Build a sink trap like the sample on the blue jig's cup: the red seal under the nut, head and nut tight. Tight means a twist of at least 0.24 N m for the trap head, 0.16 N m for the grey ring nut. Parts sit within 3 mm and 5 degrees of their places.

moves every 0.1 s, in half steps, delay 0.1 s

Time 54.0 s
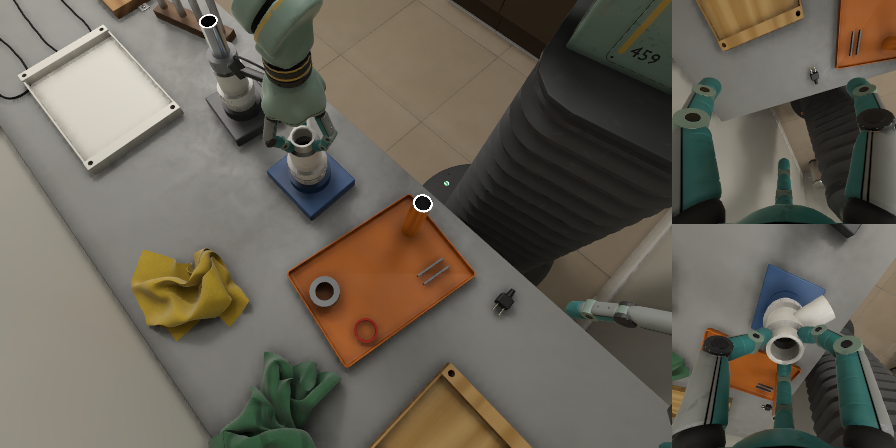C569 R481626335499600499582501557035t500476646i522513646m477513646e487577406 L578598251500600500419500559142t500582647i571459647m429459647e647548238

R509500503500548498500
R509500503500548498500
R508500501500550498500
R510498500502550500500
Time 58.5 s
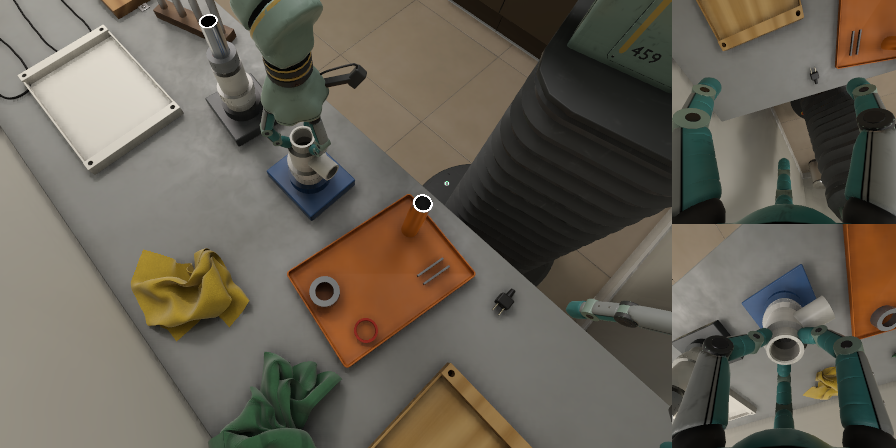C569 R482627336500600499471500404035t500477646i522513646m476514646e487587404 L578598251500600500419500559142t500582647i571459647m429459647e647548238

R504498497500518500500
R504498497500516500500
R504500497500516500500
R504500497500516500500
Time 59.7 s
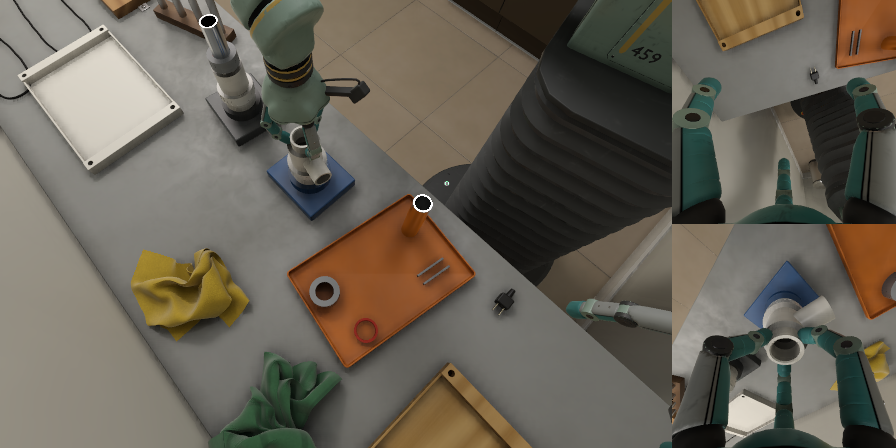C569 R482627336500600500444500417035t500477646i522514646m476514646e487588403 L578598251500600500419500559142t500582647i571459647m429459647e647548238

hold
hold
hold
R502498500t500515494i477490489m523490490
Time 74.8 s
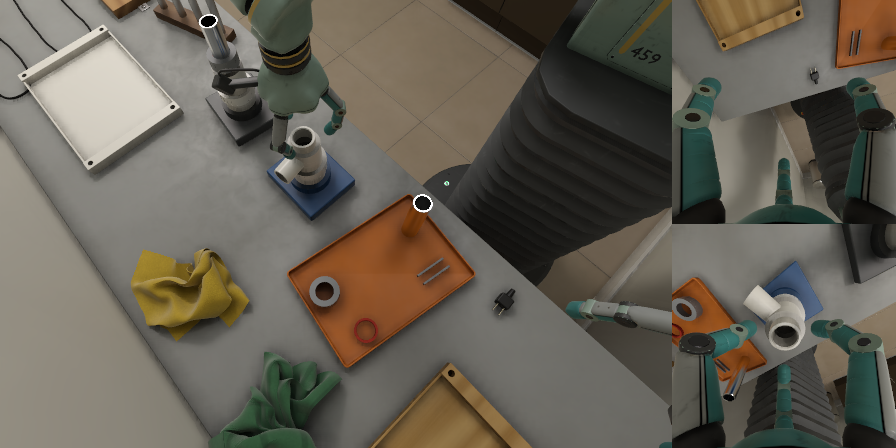C569 R482621335500600500540500592070t500457646i537522647m463522646e487574405 L578598251500600500419500559142t500582647i571459647m429459647e647548238

R565458468500488500500
R580478459500486500500
R589492453500484500500
R593498451500484500500
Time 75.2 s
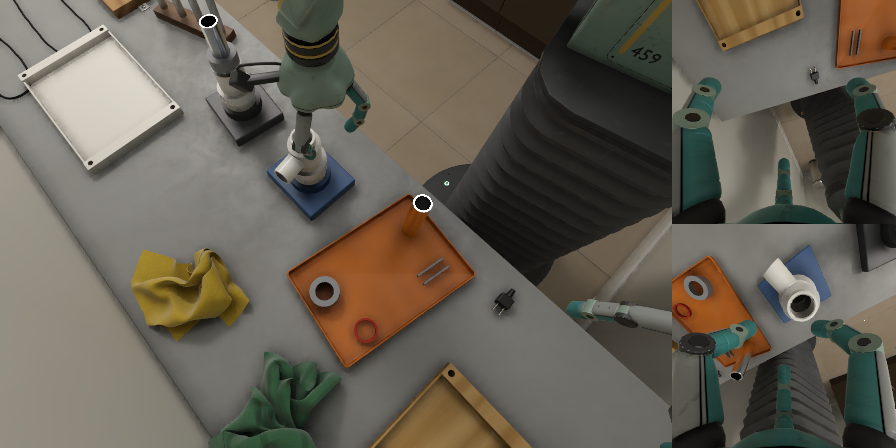C569 R492613329500600499534501594070t500457646i537522647m463522646e486571399 L578598251500600500419500559142t500582647i571459647m429459647e647548238

R593498453500484500500
R593496453500484500500
R593496455500484500500
R591498455500482500500
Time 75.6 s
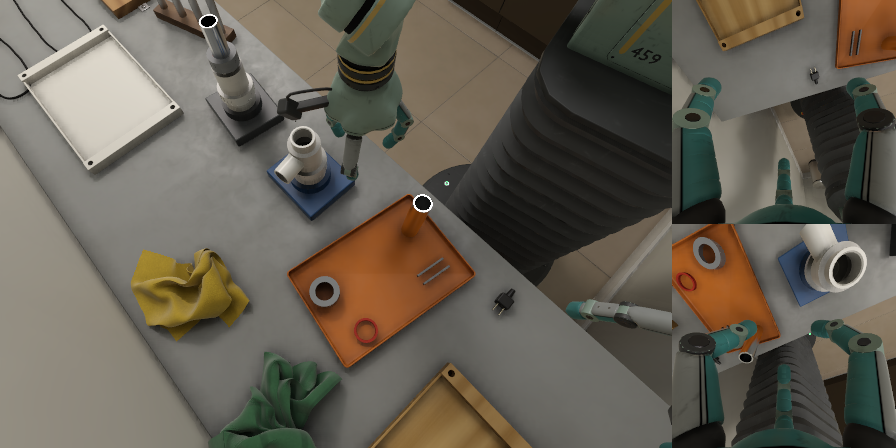C569 R506613321500600499525501597070t500457646i537522647m463522646e485571388 L578598251500600500419500559142t500582647i571459647m429459647e647548238

R591498455500482500500e510508407
R591498453500482500500
R589506455500484500500
R584518458500486500500
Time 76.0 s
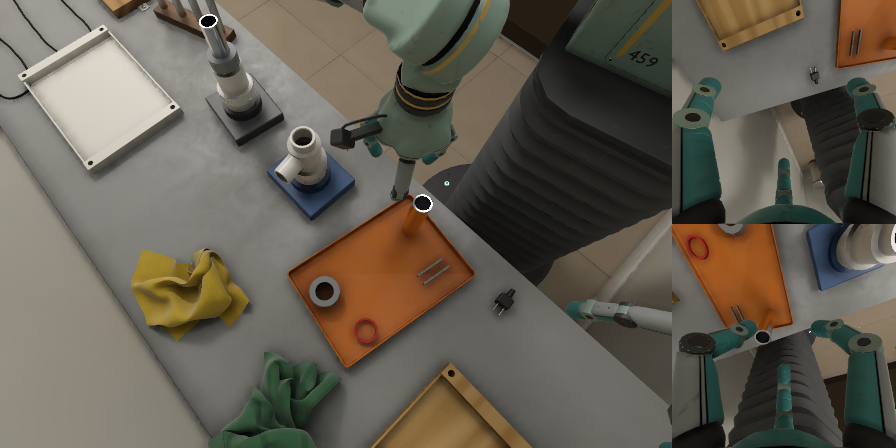C569 R521613313499600500515500599070t500457646i537522647m463522646e486572374 L578598251500600500419500559142t500582647i571459647m429459647e647548238

R564546470500490498500
R539572481500494498500
R517592491
R506598497500498500500
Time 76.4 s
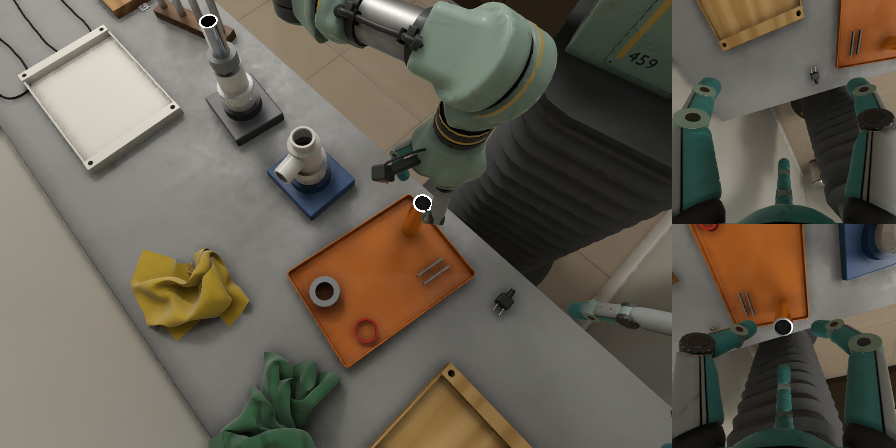C569 R530621308500600500510500599070t500457646i537522647m463522646e488576362 L578598251500600500419500559142t500582647i571459647m429459647e647548238

R502594500
R500582502
R502564502
R502544502
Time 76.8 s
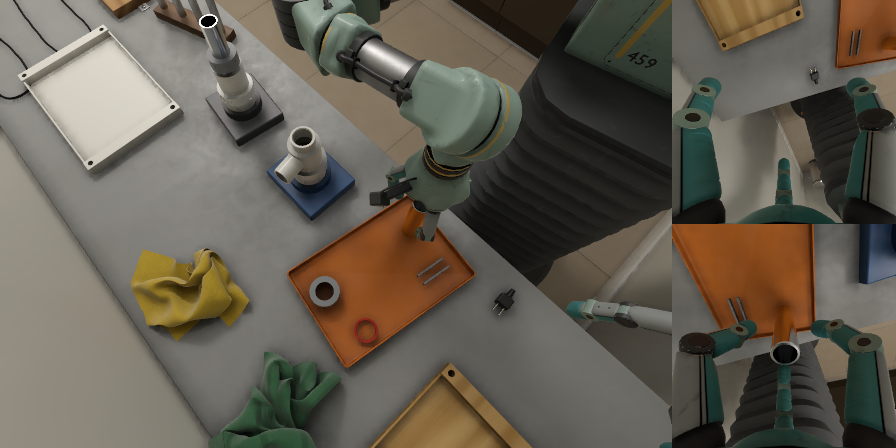C569 R530637308500600500509500600070t500457646i537522647m463522646e488586363 L578598251500600500419500559142t500582647i571459647m429459647e647548238

R502524502
hold
hold
hold
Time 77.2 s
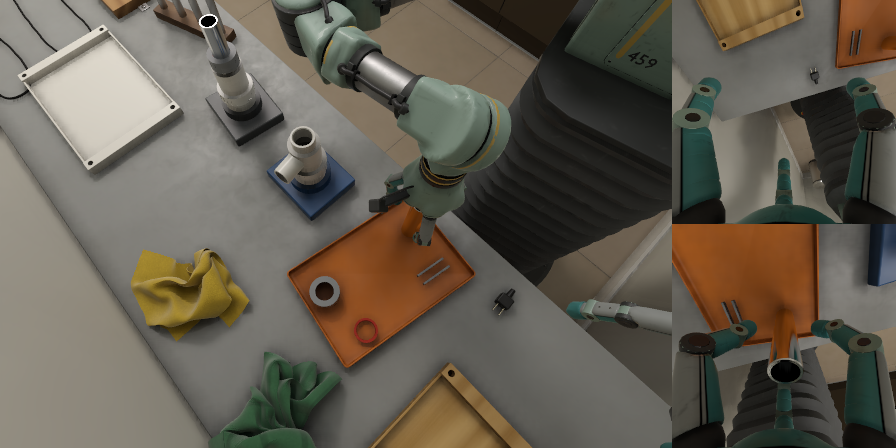C569 R531641308500600500509500600070t500457646i537522647m463522646e489590363 L578598251500600500419500559142t500582647i571459647m429459647e647548238

hold
hold
R502498502
hold
R500498502
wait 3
Rt500504500i497498500m503498500
Ri496497500m504498500
Rt500504500i496497500m504498500
Rt500504500i496497500m504498500
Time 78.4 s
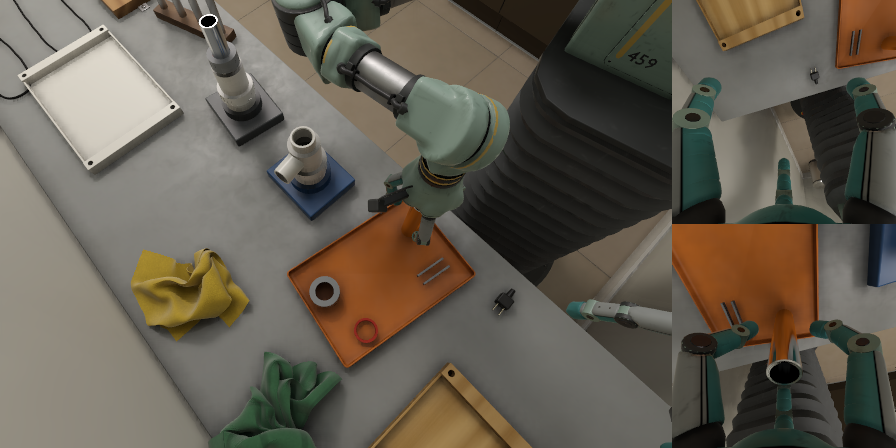C569 R530641308500600500509500600065t500460646i535520647m465520646e489590364 L578598251500600500419500559142t500582647i571459647m429459647e647548238

Rt500504500i496498500m504498500
Rt500504500i495498500m504498500
Rt500504500i496498500m504497500
Rt500504500i496497500m504497500
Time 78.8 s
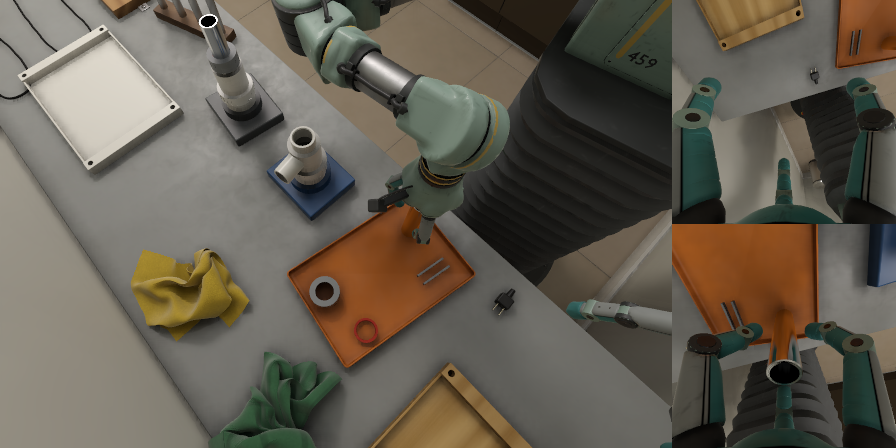C569 R530641308500600500509500600055t500465646i530517647m469518646e489590364 L578598251500600500419500559142t500582647i571459647m429459647e647548238

Rt500504500i496497500m504498500
Rt500504500i496497500m504498500
Rt500504500i496498500m504498500
Rt500504500i496498500m504498500
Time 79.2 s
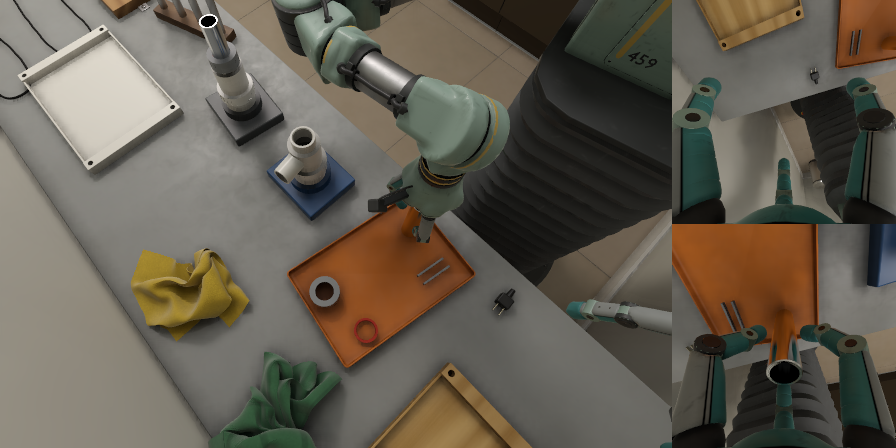C569 R530641308500600500509500600045t500469646i526515647m473515646e489590364 L578598251500600500419500559142t500582647i571459647m429459647e647548238

Rt500504500i496498500m504498500
Rt500504500i496498500m504498500
Rt500504500i496498500m504498500
Rt500504500i496498500m504497500
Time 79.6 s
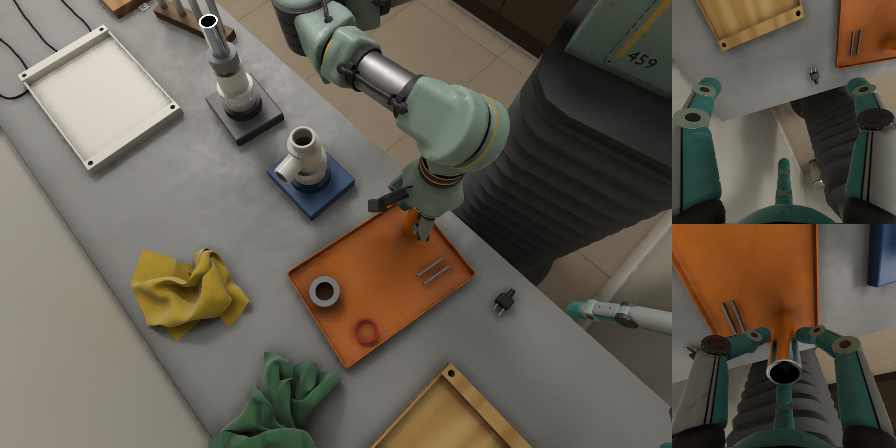C569 R530641308500600500509500600034t500475646i521512647m478513646e489590364 L578598251500600500419500559142t500582647i571459647m429459647e647548238

Rt500504500i495497500m504497500
Rt500499500i498499499m501499499
Rt500505498i492495496m508495496
Rt500511495i485492492m515492492
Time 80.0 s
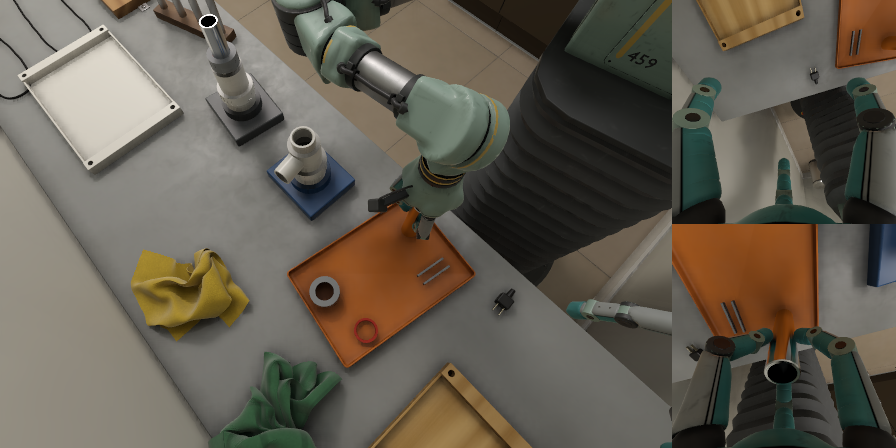C569 R530641308500600500509500600029t500476647i519510647m480511647e489590364 L578598251500600500419500559142t500582647i571459647m429459647e647548238

Rt500516493i481490489m519490490
Ri482490490
Rt500514494
hold
Rm518489491
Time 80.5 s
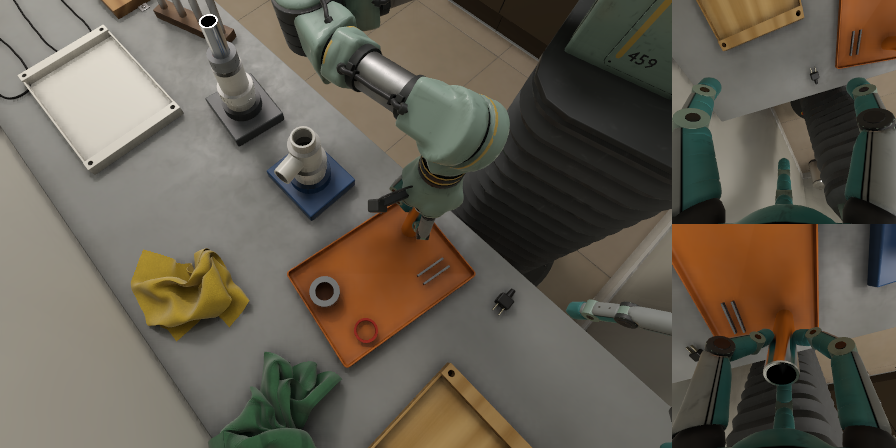C569 R530641308500600500509500600026t500478646i517510646m482511646e489590364 L578598251500600500419500559142t500582647i571459647m429459647e647548238

hold
hold
R502486500
R504474499e501494494
R502452500
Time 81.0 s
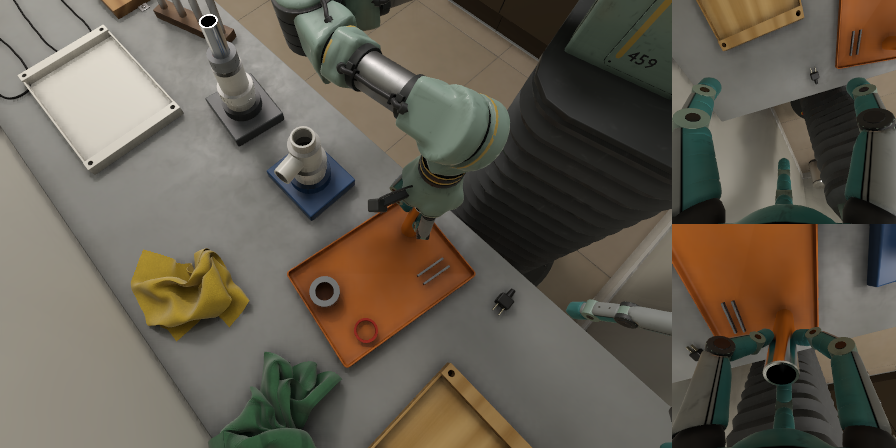C569 R530641308500600500509500600026t500478646i517510646m482511646e489590364 L578598251500600500419500559142t500582647i571459647m429459647e647548238

R502434502
R499414504
R497400507
R488398512500498500500
